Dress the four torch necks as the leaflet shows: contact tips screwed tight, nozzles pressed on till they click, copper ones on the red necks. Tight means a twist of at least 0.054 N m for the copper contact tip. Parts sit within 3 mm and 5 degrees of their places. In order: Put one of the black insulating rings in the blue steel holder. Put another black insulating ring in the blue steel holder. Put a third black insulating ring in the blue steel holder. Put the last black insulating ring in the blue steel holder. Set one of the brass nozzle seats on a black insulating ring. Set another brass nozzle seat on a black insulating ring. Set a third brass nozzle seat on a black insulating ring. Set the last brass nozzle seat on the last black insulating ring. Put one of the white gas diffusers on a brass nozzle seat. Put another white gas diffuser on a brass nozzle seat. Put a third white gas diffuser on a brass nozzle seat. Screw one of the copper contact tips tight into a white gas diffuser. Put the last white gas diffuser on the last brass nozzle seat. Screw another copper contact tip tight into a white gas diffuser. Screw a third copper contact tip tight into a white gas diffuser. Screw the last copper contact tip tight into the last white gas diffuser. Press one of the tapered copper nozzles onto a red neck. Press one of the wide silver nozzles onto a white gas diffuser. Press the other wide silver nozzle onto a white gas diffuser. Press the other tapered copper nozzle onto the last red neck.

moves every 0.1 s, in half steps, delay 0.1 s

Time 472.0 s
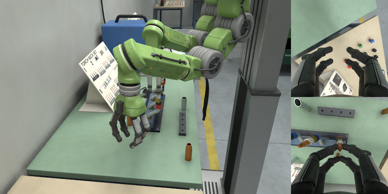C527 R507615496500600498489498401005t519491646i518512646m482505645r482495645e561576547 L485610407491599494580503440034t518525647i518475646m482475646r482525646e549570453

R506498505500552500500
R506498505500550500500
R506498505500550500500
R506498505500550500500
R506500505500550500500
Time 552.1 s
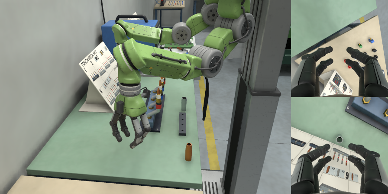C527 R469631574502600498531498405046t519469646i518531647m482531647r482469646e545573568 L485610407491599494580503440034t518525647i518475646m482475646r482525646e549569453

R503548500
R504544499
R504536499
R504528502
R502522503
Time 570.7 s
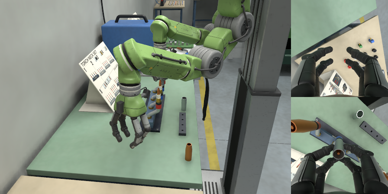C527 R515618537498600498547499412019t518482646i518517646m482503646r482493646e586574567 L485610406491599494580503440034t518525647i518475646m482475646r482525646e549570453

R505500504i502476490
R502500503i502476490
R502498503i502476490
R502496503i502476490
R501496502i502476490
R501494502i502475489
R503492500i502475489
R503492500i502475489
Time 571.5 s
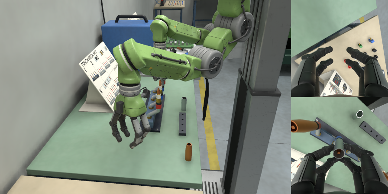C527 R515618537498600497547499412019t518482646i518517646m482503646r482493646e586573567 L485610406491599494580503440034t518525647i518475646m482475646r482525646e549570453

R503490500i502475489
Ri502475489
Ri502475488
Ri502475488
Ri502475488
Ri502475488
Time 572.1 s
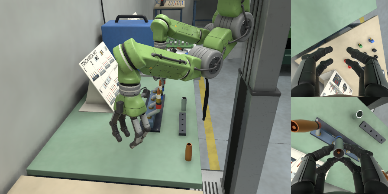C527 R515617537498600497547499412019t518482646i518517646m482503646r482493646e586573567 L485610407491599494580503440034t518525647i518475646m482475646r482525646e549570453

Ri502475488
R503496500i502475488
R503498500i502475488
R502500503i502475488
Ri502475488
Ri502475488
Ri502475488
R503498500i502475488
Ri502475489
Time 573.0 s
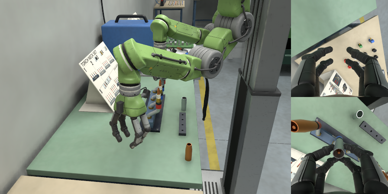C527 R515617537498600497547499412019t518482646i518517646m482503646r482493646e586573567 L485610406491599494580503440034t518525647i518475646m482475646r482525646e549570453

Ri502476489
R503496500i502476489
R503494500i502475488
R503492500i502475488
Ri502475488
R501492502i502476488
Ri502475488
Ri502475488
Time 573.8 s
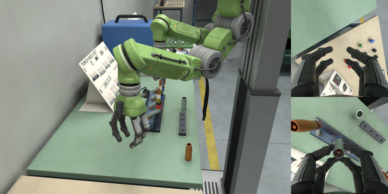C527 R514617537498600497547499412019t518481646i518517646m482503646r482493646e586573567 L485610407491599494580503440034t518525647i518475646m482475646r482525646e549570453

Ri502475488
Ri502475488
Ri502475488
R503496500i502475488
Ri502475488
R504498502i502475488
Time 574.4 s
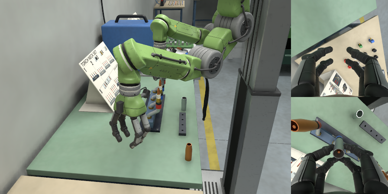C527 R514617537498600497547499412019t518481646i518517646m482503646r482493646e586573567 L485610407491599494580503440034t518525647i518475646m482475646r482525646e549570453

Ri502476488
R504500502i502476488
R504502502i502476488
R503502500i502476489
R503504500i502476489
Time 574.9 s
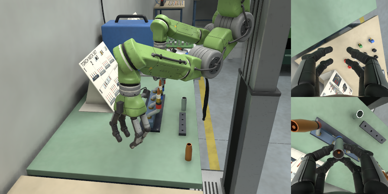C527 R514617537498600497547499412019t518481646i518517646m482503646r482493646e586573567 L485610406491599494580503440034t518525647i518475646m482475646r482525646e549570453

R504506502i502476489
R504506502i502476489
R504508502i502476489
Ri502476489
R504508502i502476489
Ri502476489
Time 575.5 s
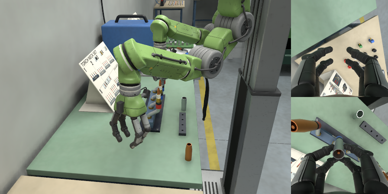C527 R514618537498600498547499412019t518482646i518517646m482503646r482493646e586574567 L485610406491599494580503440034t518525647i518475646m482475646r482525646e549570453

Ri502476489
Ri502476489
Ri502476489
R504504502i502476490
R504502502t500513495i501482493m500480489r500519490
R504500502t500505498i500493498m500493497r500507497
R502500503t500499500i500501500m500501500r500499500
R502500503t500499500m500501500r500499500
Rt500498500i500501500m500502500r500499500
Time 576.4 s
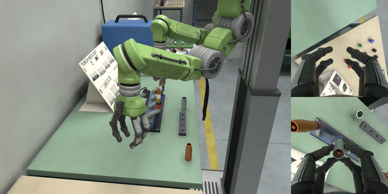C527 R514618538498600498547499412022t518480646i518519646m482505647r482491647e586574567 L485610406491599494580503440034t518525647i518475646m482475646r482525646e549570453

Rt500498500i500501500r500498500
Rt500494500i500505500m500507500r500493500
Rt500489500i500513500m500518500r500482500
Rt500489500i500513500m500523500r500481500
Rt500493500i500508500
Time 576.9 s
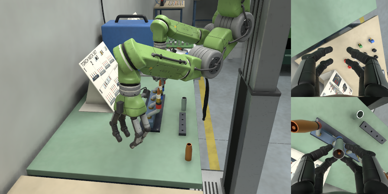C527 R515618538498600498547499412039t518471646i518526646m482515647r482481647e586574567 L485610406491599494580503440034t518525647i518475646m482475646r482525646e549570453

Rt501499500i500501500
R503498500t501503500
R503488500
R504478502
R502474503
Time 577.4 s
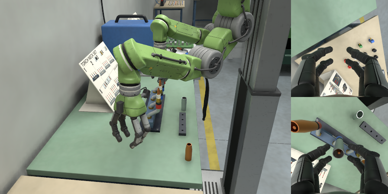C527 R515616538498600497547499412044t519470646i518530647m482529647r482470647e586573567 L485610406491599494580503440034t518525647i518475646m482475646r482525646e549570453

R503470500
R502460499
R505456497t500499500i500501500m500501500r500499500
R520460494
R538468491
